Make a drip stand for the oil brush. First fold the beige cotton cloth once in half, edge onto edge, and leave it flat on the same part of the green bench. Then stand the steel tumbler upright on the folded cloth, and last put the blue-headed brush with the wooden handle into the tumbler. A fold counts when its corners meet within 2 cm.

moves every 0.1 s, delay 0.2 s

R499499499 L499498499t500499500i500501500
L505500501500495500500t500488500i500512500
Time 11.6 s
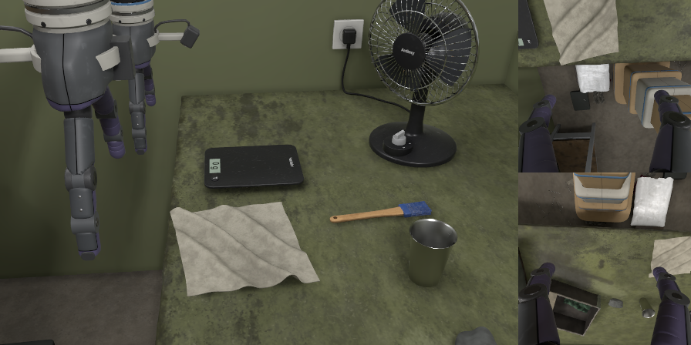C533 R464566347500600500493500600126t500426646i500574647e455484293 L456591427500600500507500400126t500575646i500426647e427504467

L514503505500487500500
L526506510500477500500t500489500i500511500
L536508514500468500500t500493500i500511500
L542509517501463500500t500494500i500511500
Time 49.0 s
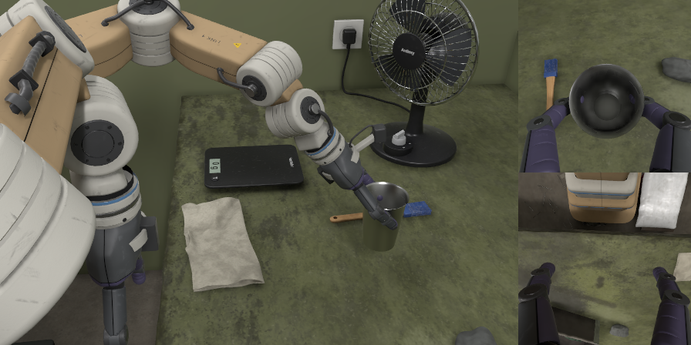C533 R463610347500600500493500600126t500426646i500574647e463535294 L543634431565576504507500400060t500541646i500464646e450563457

L440503515
L440503514499501501500
L440503514
L440504514
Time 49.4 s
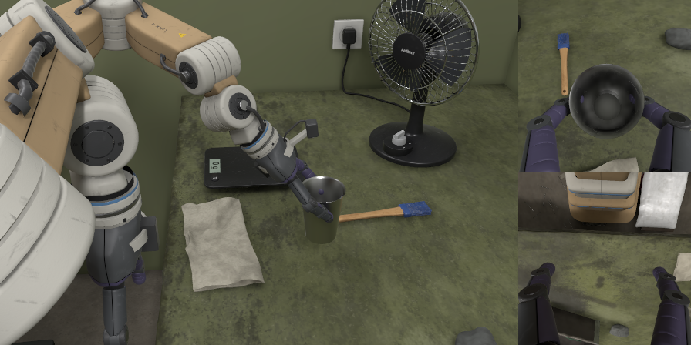C533 R463610347500600500493500600126t500426646i500574647e463535294 L518635438565576503505500400060t500541646i500464646e431565472

L441504514500501502500
L444505514
L447508512500501501500
L459515509
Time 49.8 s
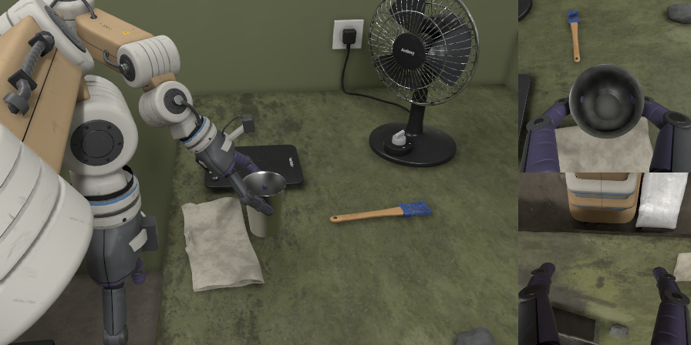C533 R463610347500600500493500600126t500426646i500574647e463535294 L494637444565576502504500400060t500541646i500464646e406572480

L475523505
L487525502
L494520501
L498512500
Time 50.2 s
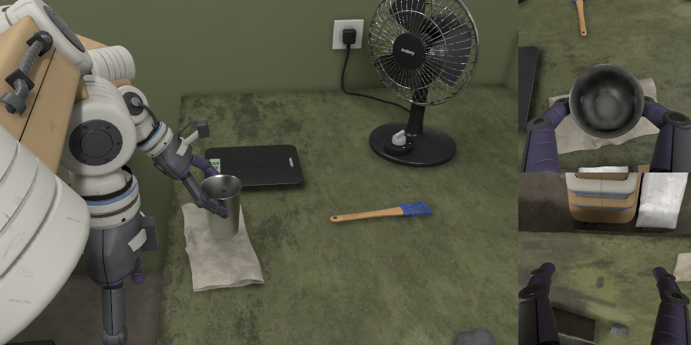C533 R463610347500600500493500600126t500426646i500574647e463535294 L480644448565576502503500400060t500541646i500464646e392577480

hold
L499499499
hold
L499498499
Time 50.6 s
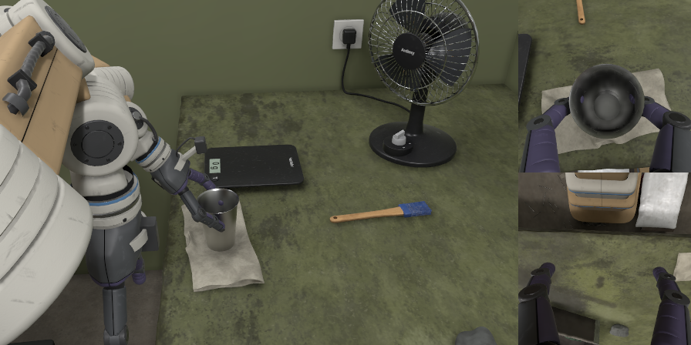C533 R464610347500600500493500600126t500426646i500574647e463535294 L479649448565576502504500400060t500541646i500464646e392577480

Lt500488499i500519497
Lt500497502i500505502
Lt500517504i500486504
Lt500527501i500468501
Lt500529498i500464498
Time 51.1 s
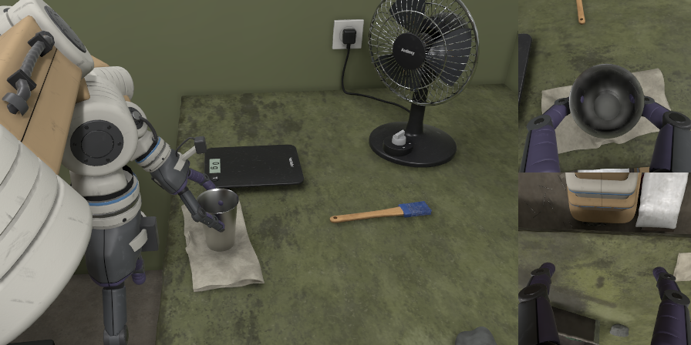C533 R463610347500600500493500600126t500426646i500574647e463535294 L479649448565576502503500400062t500542647i500463648e392577480

hold
Lt500508498
Lt500503499
hold
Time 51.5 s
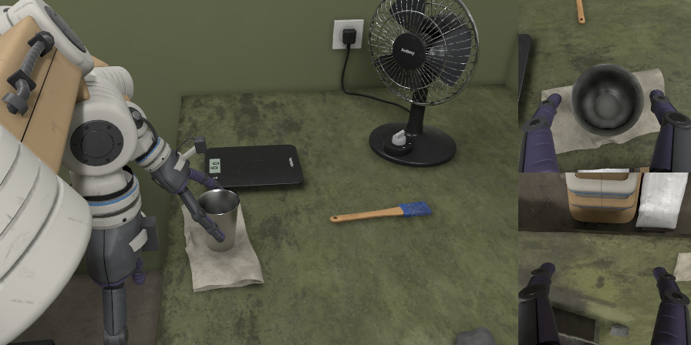C533 R463610347500600500493500600126t500426646i500574647e463535294 L479649448565576502503500400126t500572647i500428648e392577480

Lt500502500
L500491499500500502500t500488500i500511500
L501477499500500505500
L506465499500500507500i500510499
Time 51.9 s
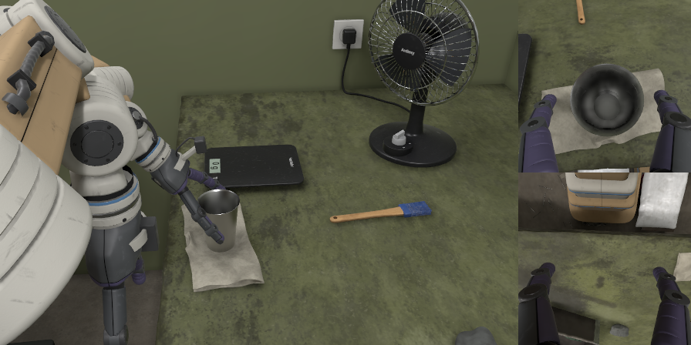C533 R463610347500600500493500600126t500426646i500574647e463535294 L479649448564577502503500400126t500575646i500427647e392577480

L513458502500499509500t500493499i500509499
L527463506500498508500t500494500i500510500
L544479511500496504500t500494500i500511500
L556496513501495500500t500494500i500512500e547483490
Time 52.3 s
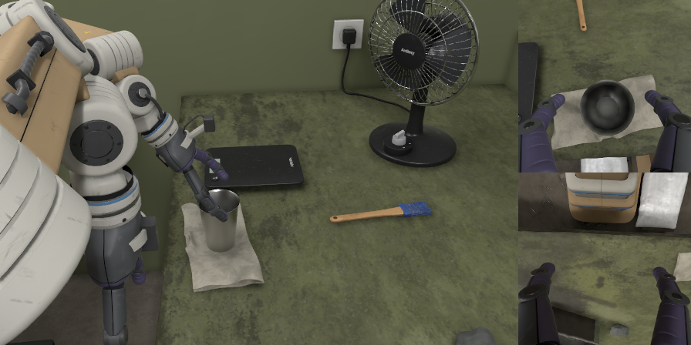C533 R463610347500600500493500600126t500426646i500574647e463535294 L483635449557582502504499400101t500560646i500441647e404571480

L559508514501495498500t500493500i500511498e547488488
L559515515501495497500t500493500i500512493e545497486
L556522513501495497500t500493500i500512487
L556526513501495496500t500493498i500512486
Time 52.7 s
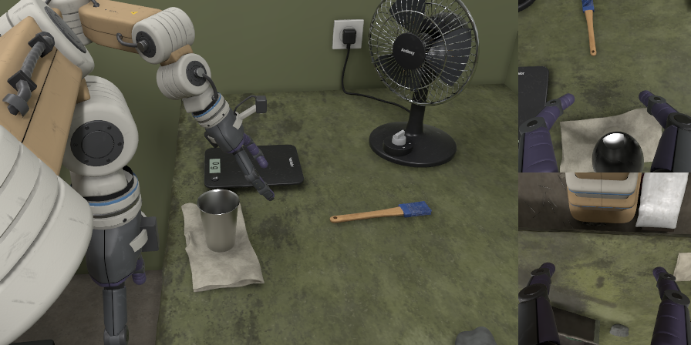C533 R464610347500600500493500600126t500426646i500574647e463535294 L506635455555583505510500401079t500551646i500455646e423566475

L555526513501495496500t500492494i500510490
L552526513501496496500t500492491i500510495
L549526512501496497500t500490489i500503499
L542525511501497497500t500489489i500505500
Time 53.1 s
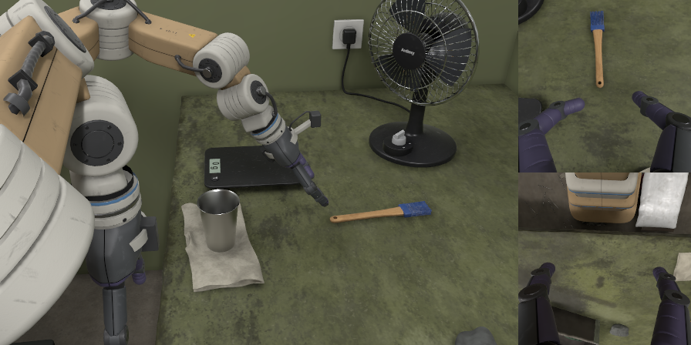C533 R464610347500600500493500600126t500426646i500574647e463535294 L531646461557582510517499402054t500542643i500470631e442571465

L534524508t500491493
L525522507t500493496
L520520506t500495499i500501500
L513513503t500506504i500502499
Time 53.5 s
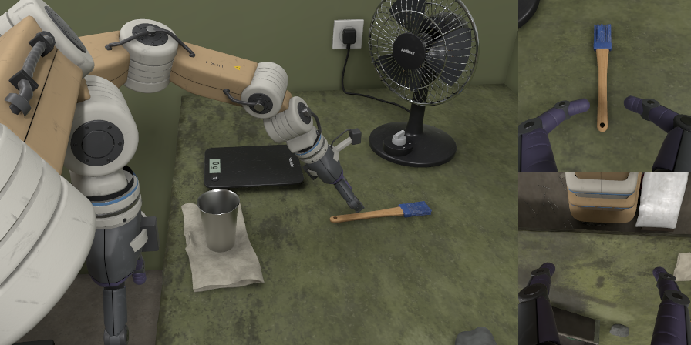C533 R464610347500600500493500600126t500426646i500574647e463535294 L548658465558580511520499402037t500529631i500476631e456581451

L506505500t500497500i500500499
Lt500497499i500499500
Li500499501
hold
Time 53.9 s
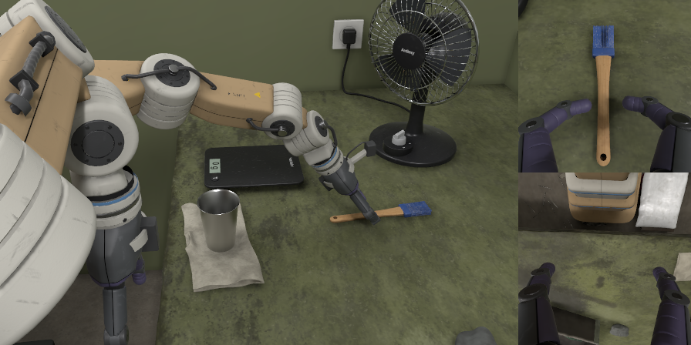C533 R464610347500600500493500600126t500426646i500574647e463535294 L553663466559580512520499402034t500528632i500477630e461587442

L497498499
L497499499
L497504499
L496510499
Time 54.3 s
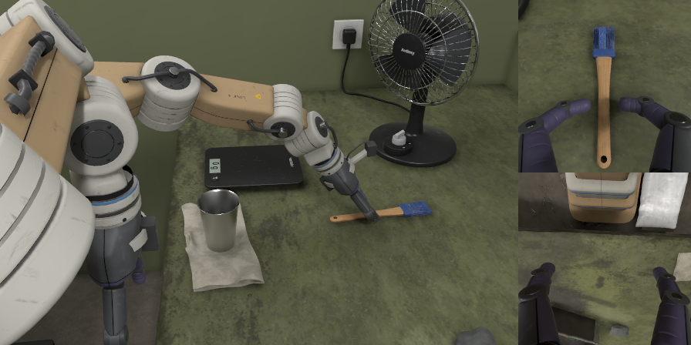C533 R464610347500600500493500600126t500426646i500574647e463535294 L553663467559580512520499402032t500525630i500476631e461587441

L496513499e503517485
L496511499e502519483
L497504498e502514486
hold
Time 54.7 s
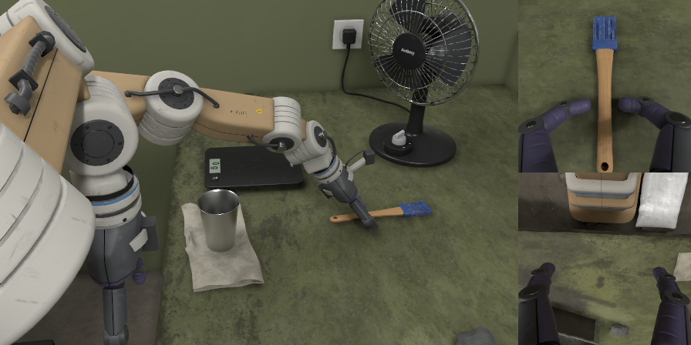C533 R463610347500600500493500600126t500426646i500574647e463535294 L553668467559580512520500402031t500525630i500477630e462593436

L496502497500501500500t500497501i500504501
hold
hold
Lt500497500i500504500
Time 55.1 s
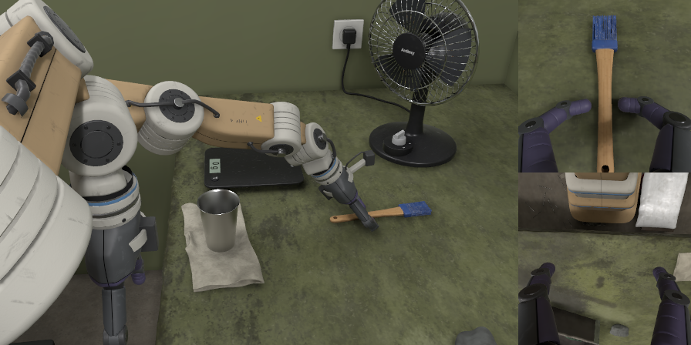C533 R463610347500600500493500600126t500426646i500574647e463535294 L553668467560579512520500402028t500523630i500478630e462594435

Li500505500
Lt500497500
Lt500497501i500504501
Lt500497501i500504501
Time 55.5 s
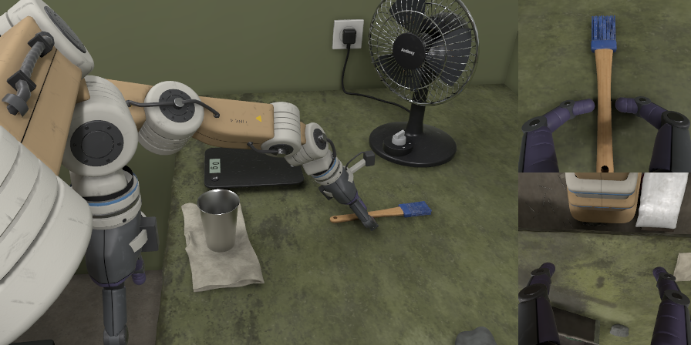C533 R464610347500600500493500600126t500426646i500574647e463535294 L553668467560579511520500402022t500520629i500482630e462594435

L495501499t500497501i500504501
Lt500502501i500504501
Li500504501
Li500504501
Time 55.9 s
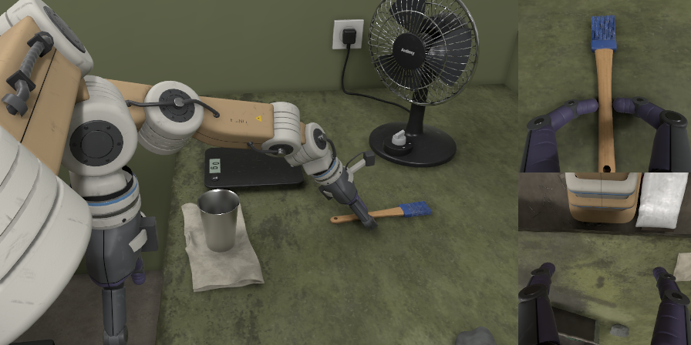C533 R463610347500600500493500600126t500426646i500574647e463535294 L553668467560579511520499402016t500518629i500486630e462594435

Lt500502501i500504501
Li500505501
hold
Lt500496500i500503499
Lt500490497i500510494
Lt500486493i500517488
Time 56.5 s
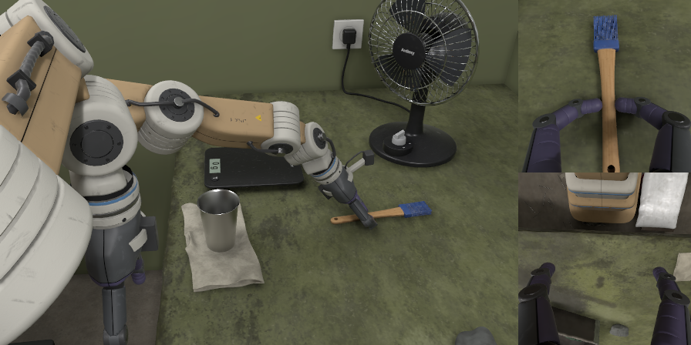C533 R463610347500600500493500600126t500426646i500574647e463535294 L553668468560579512520500402014t500520629i500490630e462594435

Lt500486493i500520486
Lt500485492i500521485
L495499498
L495495498
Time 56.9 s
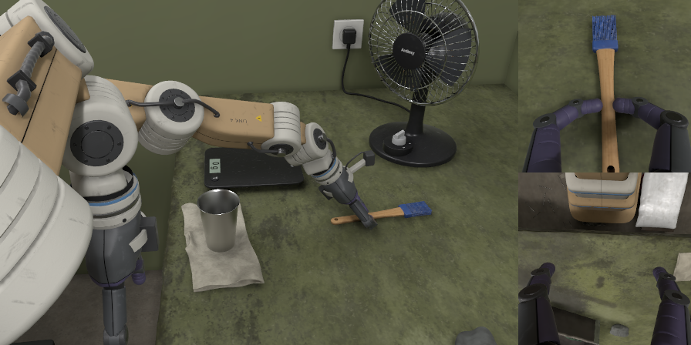C533 R463610347500600500493500600126t500426646i500574647e463535294 L553668467560579512520500402011t500517629i500490630e462594435

L496487498
L497478498t500487493i500520487
L497470498t500491496i500515491
L496464498t500494497i500511494
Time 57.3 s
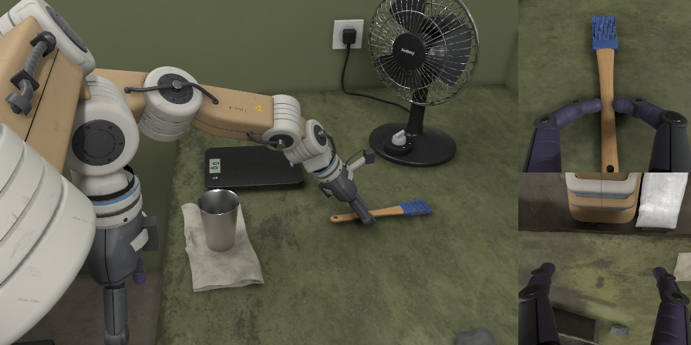C533 R464610347500600500493500600126t500426646i500574647e463535294 L553664467559580512520500402011t500517629i500490630e461588441

L497464499
L498469499t500493496i500512492
L498479498t500494497i500511494
L498489498
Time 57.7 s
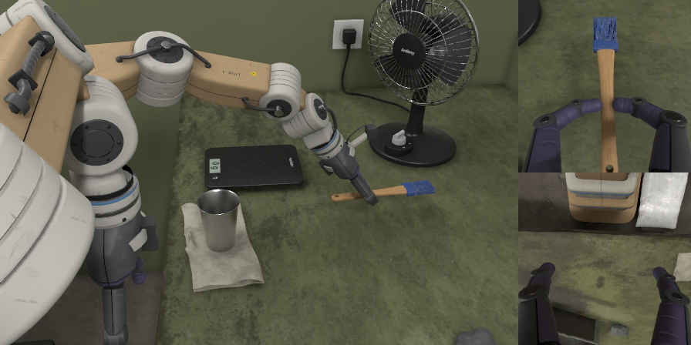C533 R463610347500600500493500600126t500426646i500574647e463535294 L553651467560579512520500402011t500517630i500490631e458577448

hold
hold
L488493496493494500500
L478486493486488500500
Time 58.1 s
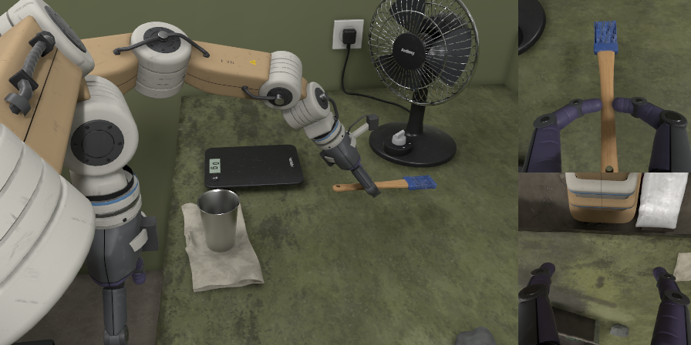C533 R464610347500600500493500600126t500426646i500574647e463535294 L553649467559580511520500402011t500517630i500490631e458576448

L469480490479483500500t500493496i500512492e475486530
L464476488473480500500t500491495i500514491e468486532
L461475487471478500500t500490494i500516489
L461474487471477501500t500488494i500518488
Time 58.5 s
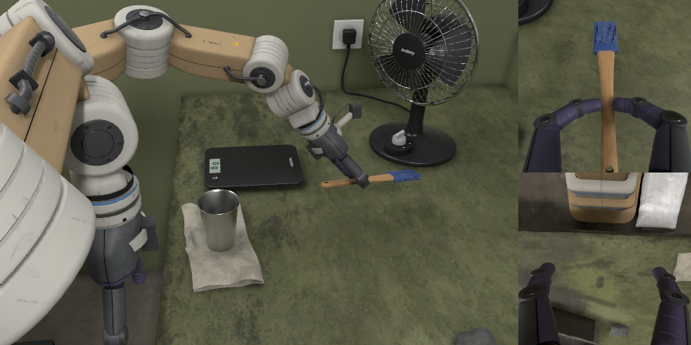C533 R463610347500600500493500600126t500426646i500574647e463535294 L541642463558582502541473413011t500517630i500490631e447570461

L460475486470477504500t500487492i500520486
L460475486470477505500t500486491i500522484
L460474486470477506500
L460473487471478508500
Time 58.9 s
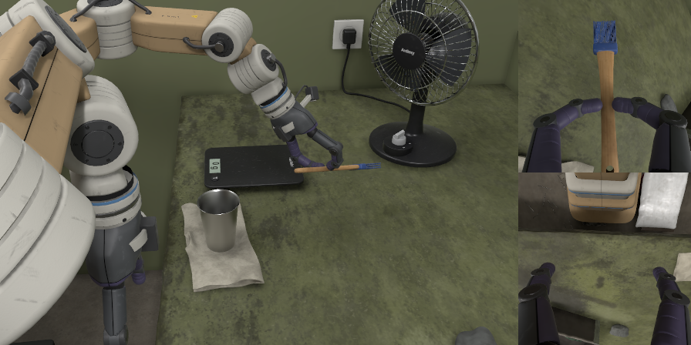C533 R464610347500600500493500600126t500426646i500574647e463535294 L525632458557581487566445449010t500517630i500490631e431569472

L460472487471478510500
L461472486471478510500
L462473486472479511500
L463474487474480512500
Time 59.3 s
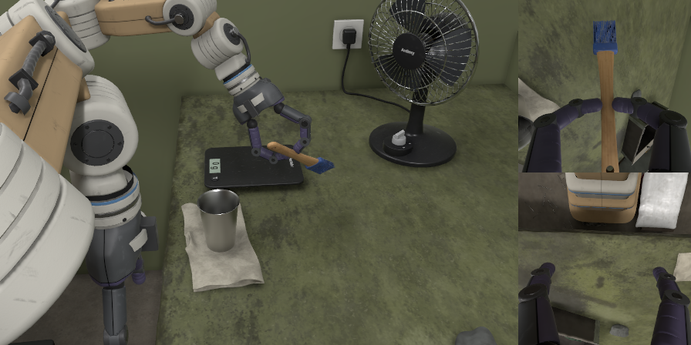C533 R464610347500600500493500600126t500426646i500574647e463535294 L509621452554579472582443498010t500517630i500490631e417569478

L468478489477483512500
L472482490480486511500
L475486491482487510500
L476487491484488510500
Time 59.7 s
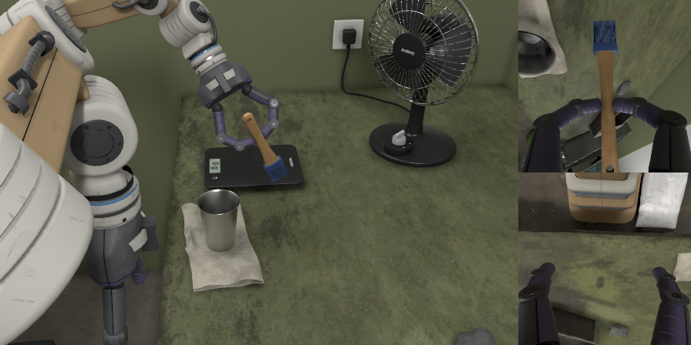C533 R463610347500600500493500600126t500426646i500574647e463535294 L496613448551576460585462535010t500517630i500490631e407569480

L476487491484488511500
L477488491484489510500
L479489492486490509500
L482491493488492508500
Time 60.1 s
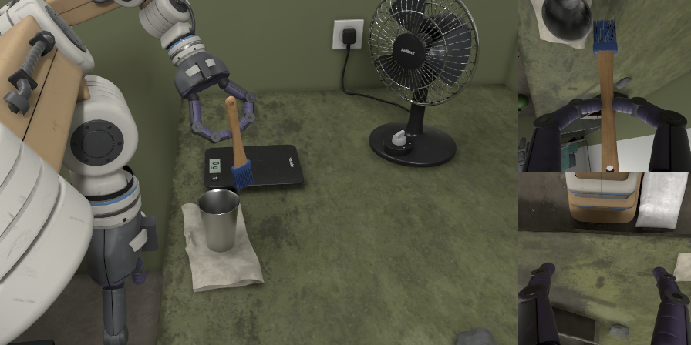C533 R464610347500600500493500600126t500426646i500574647e463535294 L486608445548573451581485557010t500517630i500490631e400570481

L489494496493495505500t500487492i500520486
L496497498t500491495i500515491
Lt500494497i500511494
hold
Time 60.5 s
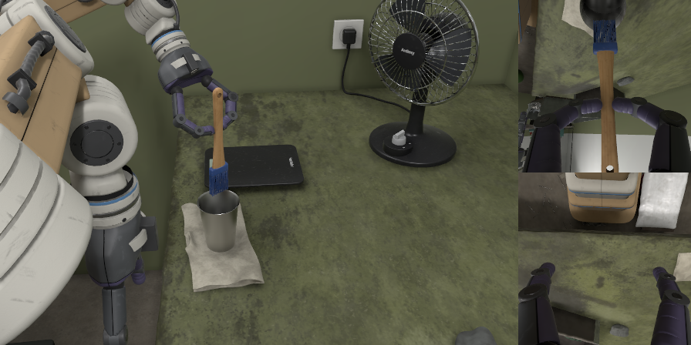C533 R463610347500600500493500600126t500426646i500574647e463535294 L481606443547571447576498565010t500517630i500490631e396571481

L499500499
L499511499
L500524498500500500500
L501534498
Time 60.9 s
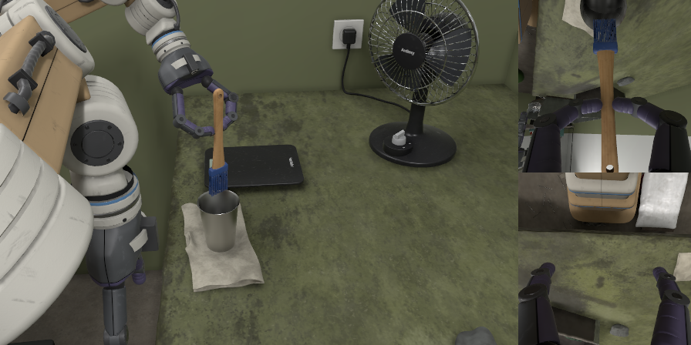C533 R463610347500600500493500600126t500426646i500574647e463535294 L481608443546571447576498564011t500517630i500490631e395571481

L501537498t500493496i500512493
L500538498t500491495i500514491
L500536498t500490494i500516490
L500531498t500488493i500518488
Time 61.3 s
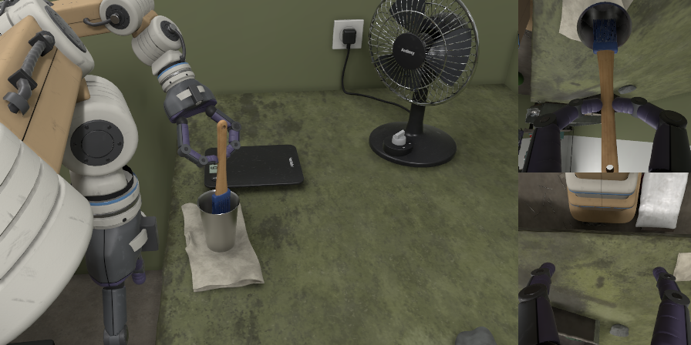C533 R464610347500600500493500600126t500426646i500574647e463535294 L482624442546571447577499564010t500517630i500490631e394573481

L499522499499500499500t500487492i500520486
L495513503496500496500t500486491i500522484e493505499
L491507508492499493500t500487492i500520486e483506498
L489503511490499491500t500491495i500515491e481506499
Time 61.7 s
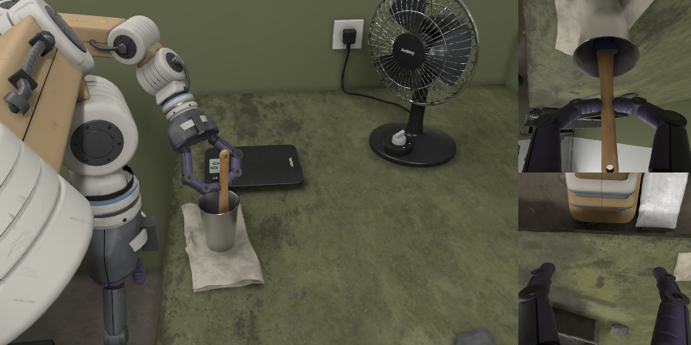C533 R464610347500600500493500600126t500426646i500574647e463535294 L482635443547569445577499564010t500517630i500490631e393574480

L488502512490500491500t500493496i500512493
L489502511490500491500t500491495i500514491
L490503510491500492500t500490494i500516490
L493501505494500495500t500488493i500518488
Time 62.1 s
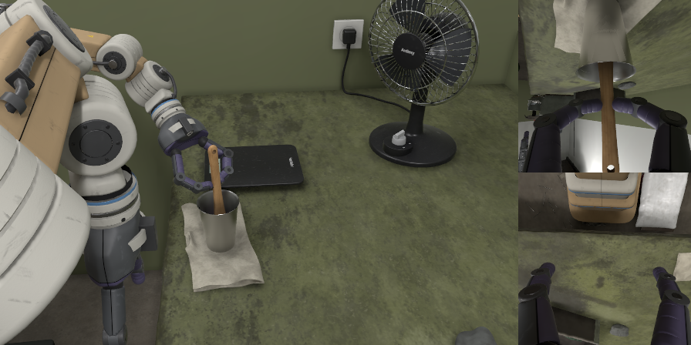C533 R463610347500600500493500600126t500426646i500574647e463535294 L478635448556553436576498565010t500517630i500490631e385576479

L497500501t500487492i500520487
Lt500485491i500522485
hold
Lt500489493i500517489
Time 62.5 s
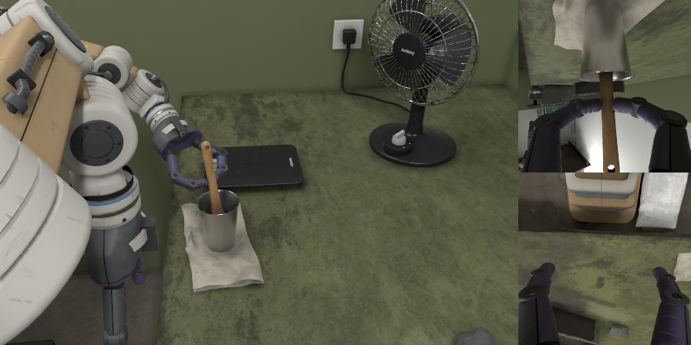C533 R463610347500600500493500600126t500426646i500574647e463535294 L476635449558547433576498565010t500517630i500490631e383576479

Lt500496498i500506497
Lt500501500i500499500
Lt500503500i500497500
Lt500506500i500494500
Lt500512501i500485500
Lt500506501i500487500
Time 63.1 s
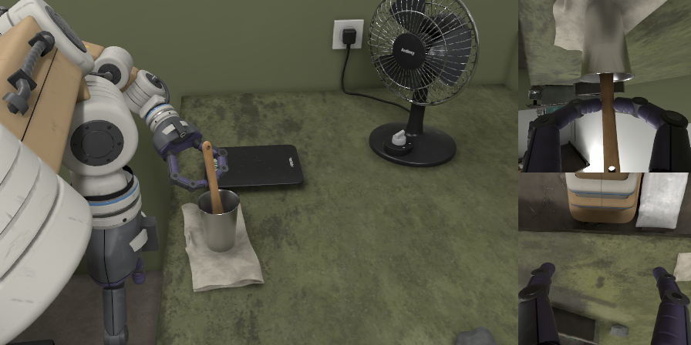C533 R464610347500600500493500600126t500426646i500574647e463535294 L476636449558547433576498565015t500520630i500488631e383576479

L499498499t500503500
L498497500t500499499
L492491507
L486483514
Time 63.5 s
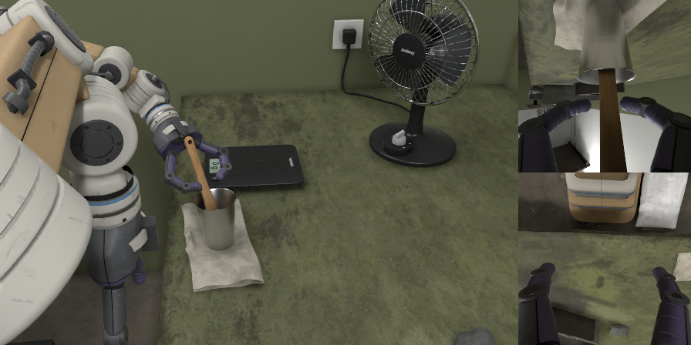C533 R463610347500600500493500600126t500426646i500574647e463535294 L476636449558547433576498565034t500526630i500475631e383576479

L482478518
L481474520
L481468520
L483464517
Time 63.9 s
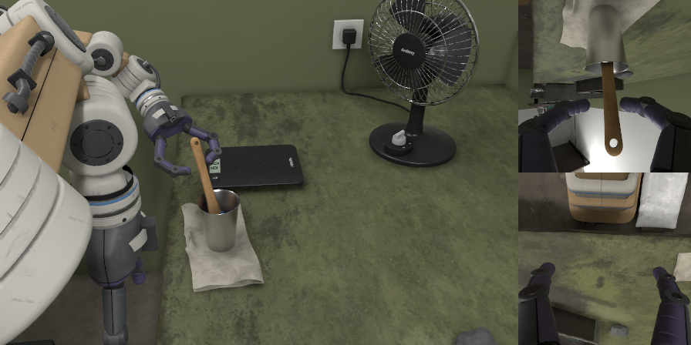C533 R463610347500600500493500600126t500426646i500574647e463535294 L470628457558547434576498565034t500526630i500475631e377575478

L487465513
L491469509
L495481504
L498492500
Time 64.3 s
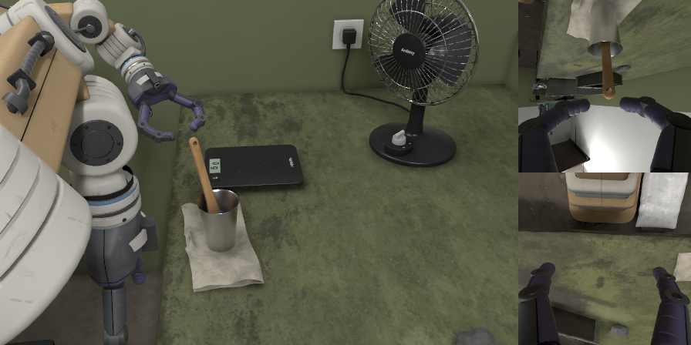C533 R463610347500600500493500600126t500426646i500574647e463535294 L464614463558547434576498565034t500526630i500475631e373571477

hold
hold
hold
hold
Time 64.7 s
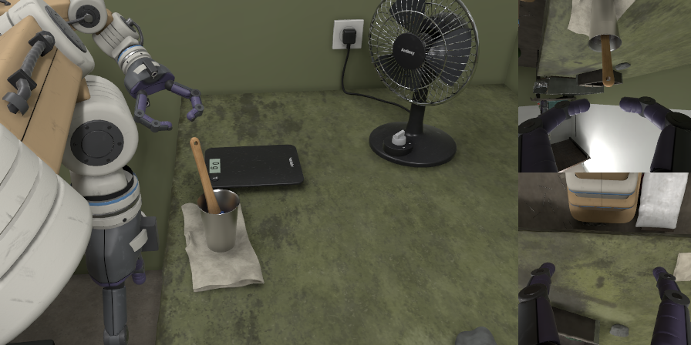C533 R464610347500600500493500600126t500426646i500574647e463535294 L464613464558547433576498565034t500526630i500475631e374571477

hold
hold
hold
hold
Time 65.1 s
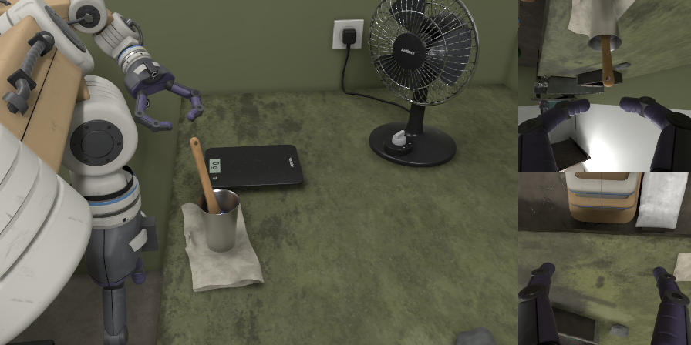C533 R463610347500600500493500600126t500426646i500574647e463535294 L464613464558547433576498565034t500526630i500475631e374571477

hold
hold
hold
hold
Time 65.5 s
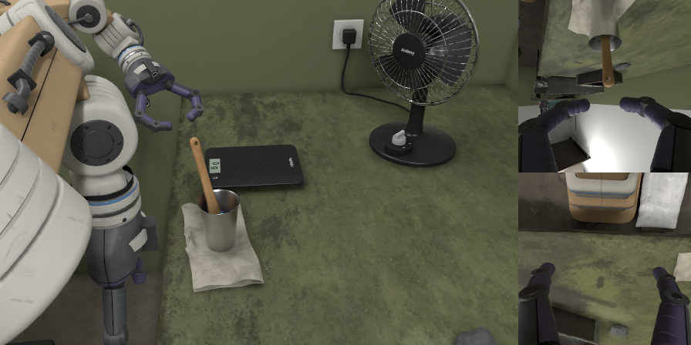C533 R463610347500600500493500600126t500426646i500574647e463535294 L464613464558547433576498565034t500526630i500475631e374571477

done
